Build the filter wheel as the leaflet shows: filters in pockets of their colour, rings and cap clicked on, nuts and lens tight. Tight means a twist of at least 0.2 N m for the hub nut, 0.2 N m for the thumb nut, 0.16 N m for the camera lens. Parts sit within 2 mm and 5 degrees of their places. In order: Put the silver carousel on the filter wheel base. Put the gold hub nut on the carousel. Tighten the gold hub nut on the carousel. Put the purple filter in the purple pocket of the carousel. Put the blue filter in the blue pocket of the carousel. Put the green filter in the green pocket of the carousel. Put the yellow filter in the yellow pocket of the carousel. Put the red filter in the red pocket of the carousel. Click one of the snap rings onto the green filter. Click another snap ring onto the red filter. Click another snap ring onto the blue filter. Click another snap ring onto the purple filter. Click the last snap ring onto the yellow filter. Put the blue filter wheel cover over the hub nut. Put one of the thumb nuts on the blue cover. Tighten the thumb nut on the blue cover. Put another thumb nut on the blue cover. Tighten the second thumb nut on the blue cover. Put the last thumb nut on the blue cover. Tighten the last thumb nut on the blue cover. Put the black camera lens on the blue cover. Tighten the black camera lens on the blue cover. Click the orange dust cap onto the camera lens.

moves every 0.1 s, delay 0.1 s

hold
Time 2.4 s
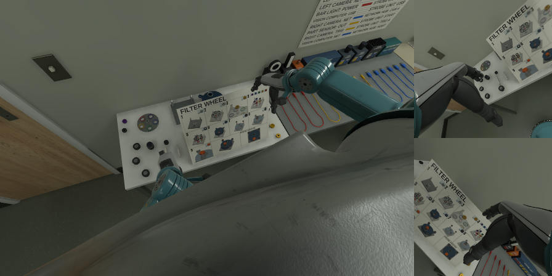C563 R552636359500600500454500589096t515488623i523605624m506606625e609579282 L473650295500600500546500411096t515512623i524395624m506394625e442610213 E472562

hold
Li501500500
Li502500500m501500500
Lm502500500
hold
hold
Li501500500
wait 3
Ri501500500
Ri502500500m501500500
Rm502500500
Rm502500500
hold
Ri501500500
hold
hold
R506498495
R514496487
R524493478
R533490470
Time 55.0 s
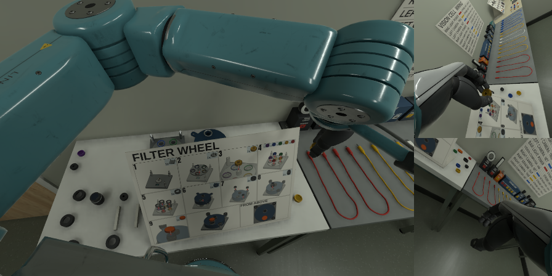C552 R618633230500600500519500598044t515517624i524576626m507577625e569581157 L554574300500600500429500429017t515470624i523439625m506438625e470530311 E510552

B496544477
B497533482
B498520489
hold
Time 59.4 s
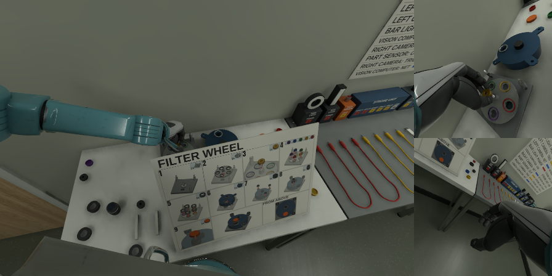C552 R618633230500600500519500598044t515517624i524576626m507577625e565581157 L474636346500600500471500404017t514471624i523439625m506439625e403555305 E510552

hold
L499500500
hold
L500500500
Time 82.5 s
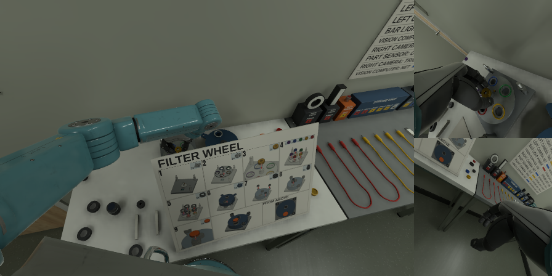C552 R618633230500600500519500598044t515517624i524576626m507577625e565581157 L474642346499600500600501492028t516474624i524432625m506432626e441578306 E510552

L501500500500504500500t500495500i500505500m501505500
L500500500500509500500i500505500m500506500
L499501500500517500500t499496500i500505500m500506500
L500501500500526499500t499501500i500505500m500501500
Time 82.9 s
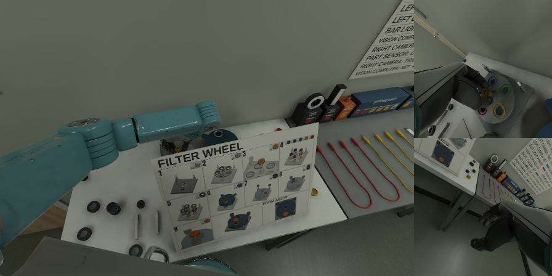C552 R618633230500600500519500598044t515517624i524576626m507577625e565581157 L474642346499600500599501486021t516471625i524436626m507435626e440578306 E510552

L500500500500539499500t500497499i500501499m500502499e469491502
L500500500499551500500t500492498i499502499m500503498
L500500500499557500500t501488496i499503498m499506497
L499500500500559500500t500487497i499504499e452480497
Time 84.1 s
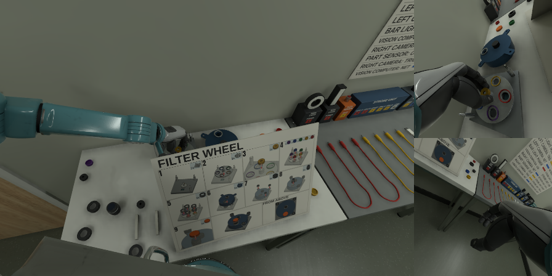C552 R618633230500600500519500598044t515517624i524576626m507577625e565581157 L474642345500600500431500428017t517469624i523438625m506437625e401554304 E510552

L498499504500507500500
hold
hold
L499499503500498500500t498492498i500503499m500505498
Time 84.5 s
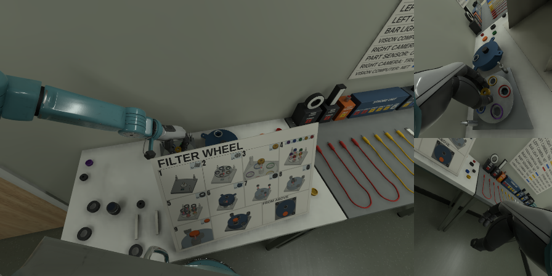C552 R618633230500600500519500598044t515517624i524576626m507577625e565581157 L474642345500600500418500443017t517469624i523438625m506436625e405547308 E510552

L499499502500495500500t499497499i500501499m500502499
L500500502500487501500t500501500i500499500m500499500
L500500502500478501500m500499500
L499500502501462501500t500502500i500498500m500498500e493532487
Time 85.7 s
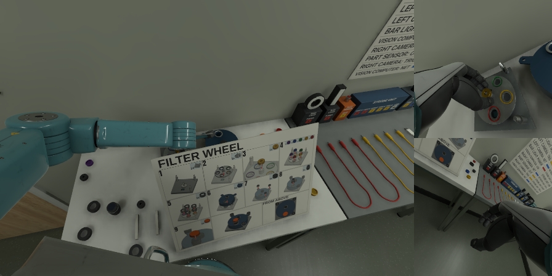C552 R618633230500600500519500598044t515517624i524576626m507577625e565581157 L474642346501600500564500423028t516475624i523432626m506431626e422574306 E510552

L502500498500444501500e546510500
L501501497500464501500
hold
L500500500500498500500
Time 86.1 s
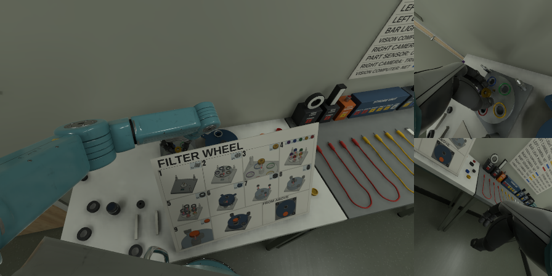C552 R618633230500600500519500598044t515517624i524576626m507577625e565581156 L474641346500600500599500486028t515475624i524432626m506431626e439578305 E510552

hold
L501500500500501500500t500497500i500503500m500504500
L500500500500504500500t500495500i500506500m500506500
L499500500500509500500
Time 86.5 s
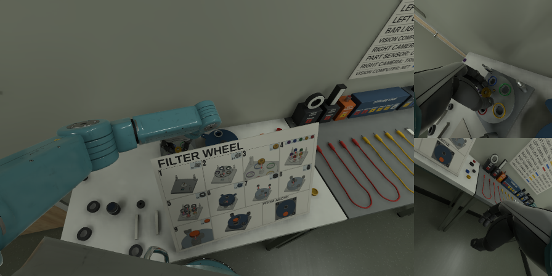C552 R618633230500600500519500598044t515517624i524576626m507577625e565581156 L474642346500600500599500488028t515474624i524432626m506431626e440578305 E510552

L499500500500517500500t500495500i500506500m500506500
L500500501500525500500t499500500i500501500m500501500
L500500501500539500500t500495499i500503499m500502499e470491502
L500501501500551500500t500490497i499504498m500504497
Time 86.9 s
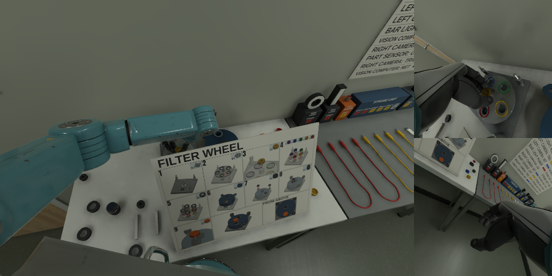C552 R618633230500600500519500598044t515517624i524576626m507577625e565581156 L474641346500600500594500465020t516472625i524437626m506437626e435578305 E510552

L499501499499557500500t500487496i499505498m500506497
L499500499499558500500e453479496
L499500500499558500500i499505499
L498500501499558499500m500506498e457475492
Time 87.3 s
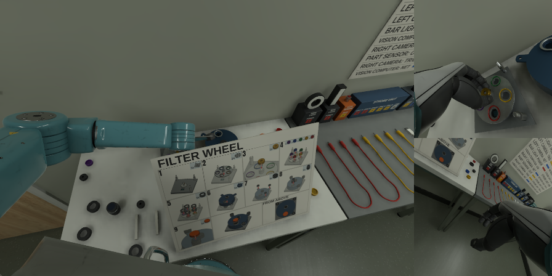C552 R618633230500600500519500598044t515517624i524576626m507577625e565581157 L474642346499600500540500408017t517470624i524438625m506437625e417571305 E510552

L498500500500558499500
L498500500500557499500e473473495
L499501501499550499500
L499501501499542499500
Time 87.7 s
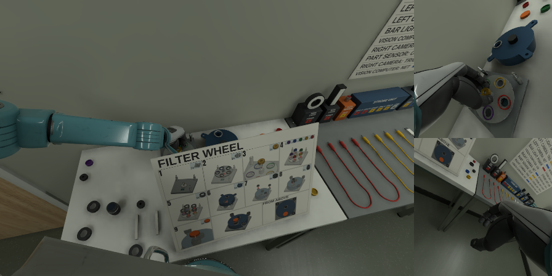C552 R618633230500600500519500598044t515517624i524576626m507577625e565581157 L474642345499600500457500410017t517470624i524438625m506437625e402561303 E510552

L499500501499536499500e512465516
L499500502500523500500
hold
hold
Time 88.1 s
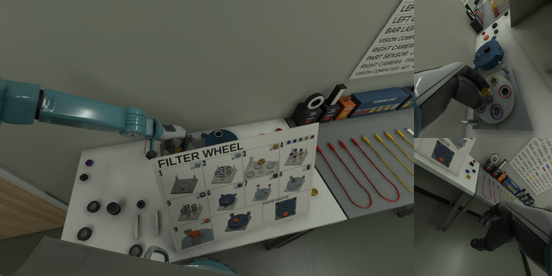C552 R618633230500600500519500598044t515517624i524576626m507577625e565581157 L474642345500600500418500443017t517470624i524438625m506437625e404548307 E510552

L499500502
Lt498491498i499505499m500505499
L499500501500498500500t499497499i500502499m500502499
L499499501500496500500t500501500i500499500m500499500
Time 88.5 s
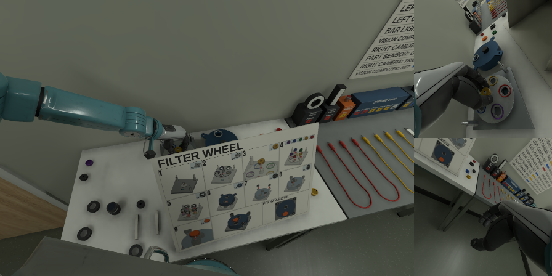C552 R618633230500600500519500598044t515517624i524576626m507577625e565581157 L474642346500600500418500443017t517470624i524438626m506437625e404548308 E510552

L499500501500489500500t500501500
L500500501500480500500t500502500i500498500m500498500
L500501500500464500500t500502500i500498500m500497500e493531487
L500500500501450501500t500503500i500496500m500496500
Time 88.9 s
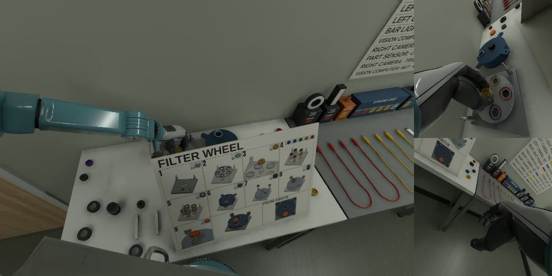C552 R618633230500600500519500598044t515517624i524576626m507577625e565581157 L474642346500600499432499426022t516472624i524436626m506435625e401554304 E510552

L500499501501442500500t500502500
L501499501501440500500t500501500i499497500e530528506
L501500500501441500500i500498500
L502500500501441501500t499500500i500499500e546523509
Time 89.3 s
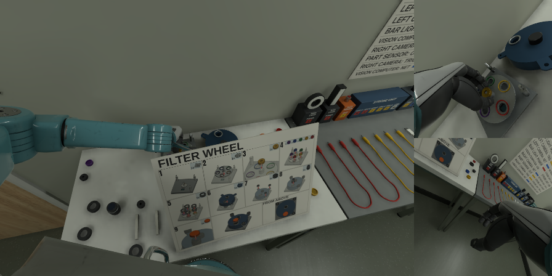C552 R618633230500600500519500598044t515517624i524576626m507577625e565581157 L474642346500600499510499400027t516474624i524432626m506432625e407567303 E510552

L501500499501441501500
L501500499500441501500t499500500
L501500499500441501500e551515501
L502500499500443501500
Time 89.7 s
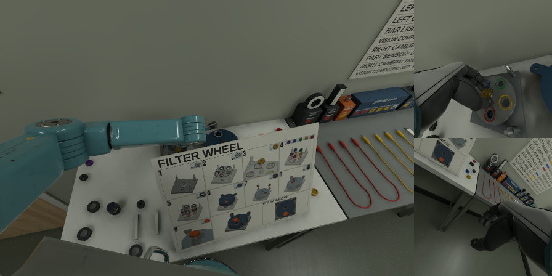C552 R618633230500600500519500598044t515517624i524576626m507577625e565581157 L474642346501600500582499443028t515475624i524431626m506432625e426577305 E510552

L502500499500463501500
L501501498499486501500
hold
L500500500500500500500
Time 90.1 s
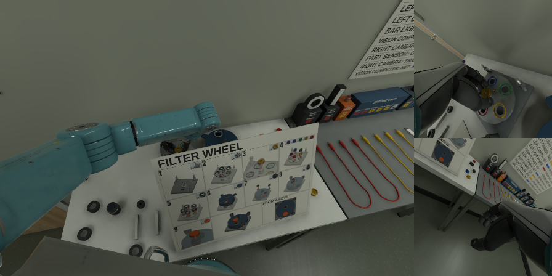C552 R618633230500600500519500598044t515517624i524576626m507577625e565581157 L474642346500600500599500485028t515475624i524431626m506432625e439580305 E510552

Lt500498500i500503500m500503500
L501500500500504500500t500495500i500506500m500505500
L501500500500509500500m500505500
L500500500500516500500t500496500i500506500m500505500
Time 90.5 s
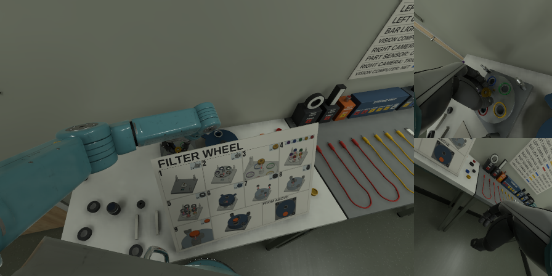C552 R618633230500600500519500598044t515517624i524576626m507577625e565581157 L474642346500600500598500481022t516472624i524435626m506435626e439580305 E510552

L500500501500524500500t500499500i500502500m500501500e480495502
L500501501500537500500t500495499i499503499m500502499
L500501501500549499500t500490497i499504498m500504498
L500500500499556499500t500488496i499505498m500506497e453482499
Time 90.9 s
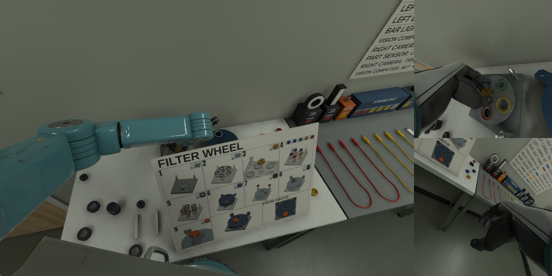C552 R618633230500600500519500598044t515517624i524576626m507577625e565581157 L474642346499600500580501440019t516471625i524438626m506436626e431578305 E510552

L499500499499557500500
L498500500500557500500t499489497i500504499m500507498e454477494
L498500500500557499500
L498500500499557499500t498489497e463474492
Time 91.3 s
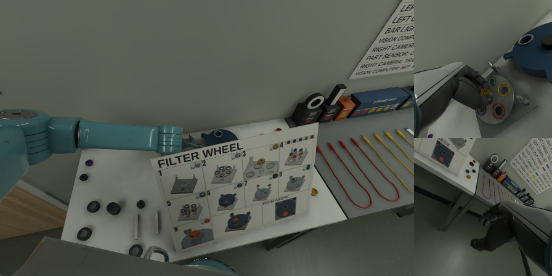C552 R618633230500600500519500598044t515517624i524576626m507577625e565581157 L474642346499600500509500400017t517470624i524439625m507437625e412570304 E510552

L498500501499556500500
L498500501500549500500e485472501
L498500501500541499500
L499500501499537499500
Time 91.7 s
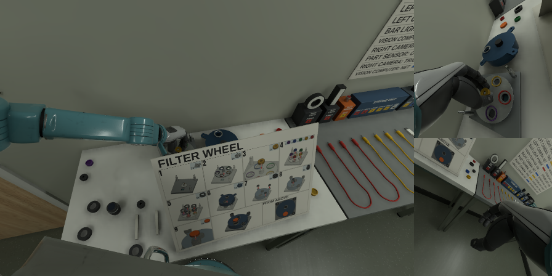C552 R618633230500600500519500598044t515517624i524576626m507577625e565581157 L474642345499600500437499423017t517469624i524439625m507436626e401559303 E510552

L499500503500525499500
L498499504
L499499503500501500500
hold
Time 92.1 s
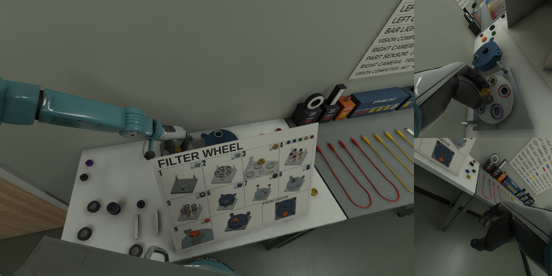C552 R618633230500600500519500598044t515517624i524576626m507577625e565581157 L474642345500600500417500444016t517469624i524439625m507437626e403549307 E510552

Lt498490497m499507497
Lt499496499i500501500m500503499
L499499503500497500500t500501500i500499500m500499500
L499499502500490500500t500501500
L499500502500481501500t500501500i500498500m500498500
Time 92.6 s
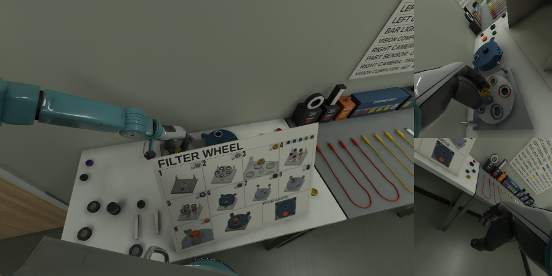C552 R618633230500600500519500598044t515517624i524576626m507577625e565581157 L474642345500600500418500442019t517471624i525438625m507436626e403549307 E510552

L500501501500467501500t500502500i500498500m500498500e493529488
L500500501500452500500t500504500i500496500m500496500
L500499501501444500500t500503500m500497500
L500499501501441500500t500501500e527528504
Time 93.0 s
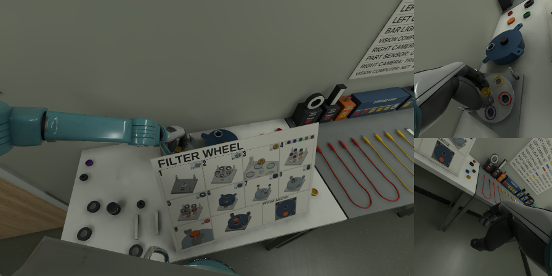C552 R618633230500600500519500598044t515517624i524576626m507577625e565581157 L474642346499600499461499408025t517473624i525435625m507432626e401561302 E510552

L501500501501441500500t499500500i500498500
L502500501501441501500i499498500m500500499
L502500499501441501500t498500500e549522507
L501500499501441501500t499500500
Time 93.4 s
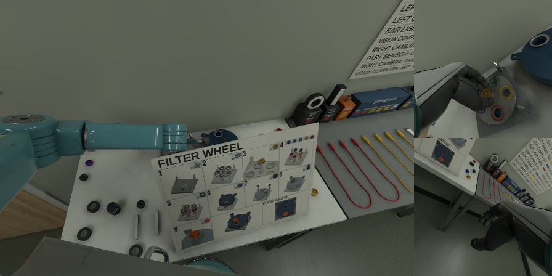C552 R618633230500600500519500598044t515517624i524576626m507577625e565581157 L474642346501600499545499411028t516474624i524432625m507431626e414573304 E510552

L501500500500441501500
L502501499500442501500e550512501
L502500498500459501500
L501500498500482501500
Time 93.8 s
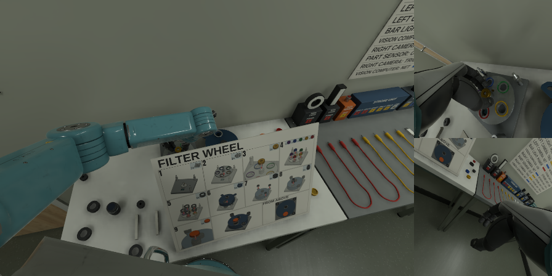C552 R618633230500600500519500598044t515517624i524576626m507577625e565581157 L474642346500600500596500473028t516475624i524431625m507431625e435579304 E510552

L500500499
hold
hold
hold
L500500500500504500500t500496500i500504500m500504500
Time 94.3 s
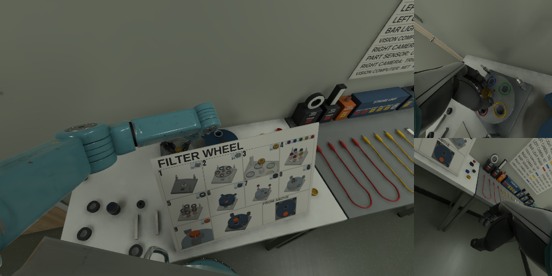C552 R618633230500600500519500598044t515517624i524576626m507577625e565581156 L474642346499600500598501481028t516475624i524431625m507431625e439580304 E510552

L500500500500509500500t500491500i500509500m500509500
L500501500500516500500t500498500i500501500m500501500
L500501500499525500500t500494498i500502499m500502499
L500500500499539500500t500491497i499502499m499503498
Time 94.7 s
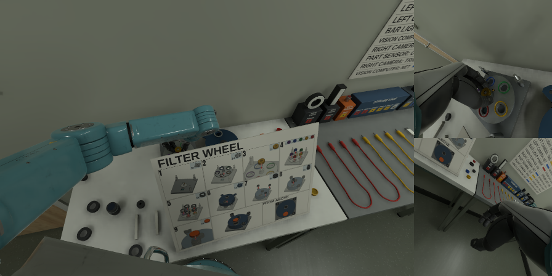C552 R618633230500600500519500598044t515517624i524576626m507577625e565581156 L474642346499600500595501469020t516471625i524436626m507436626e436580304 E510552

L499500500500550499500t500489497i499504499e458485500
L499500500500555499500i499504499m500505498
L499500501499557500500t500490498i500504499
L499500501499557500500m500504499e454477494
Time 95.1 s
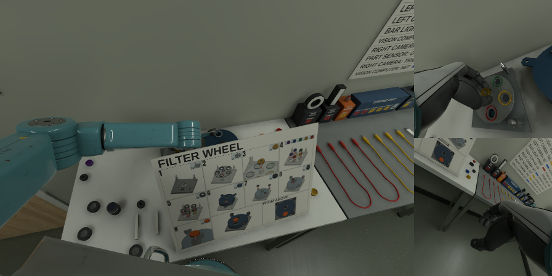C552 R618633230500600500519500598044t515517624i524576626m507577625e565581157 L474642346500600500554500416018t516469624i523437625m506436625e420575305 E510552

L499500501500557499500t499490497
L499500501500557499500e464473493
L499500501500556499500
L499500501499548499500
